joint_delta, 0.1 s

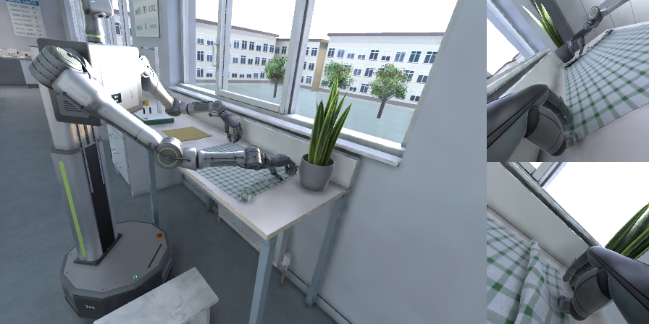R joints 49 -2 46 46 -32 -51, 894 20 879, 46 27 -85, 63 57 53, 29, tips 18 33 148, 25 79 149, 5 80 149, -15 80 145, -33 82 130. L joints 6 51 98 75 -57 -32, 587 472 873, 17 -12 -98, -80 56 -21, 23, tips 19 -36 148, 25 -77 149, 5 -77 149, -15 -77 145, -32 -80 130. Torso joints 771. Camera 738 -1000 1380, -4 91 -41, 99 8 9

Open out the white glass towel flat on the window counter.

R500500498502502498502t500497501m500500500r500500500l500500500 L463540502551532474503t499502501l499501500
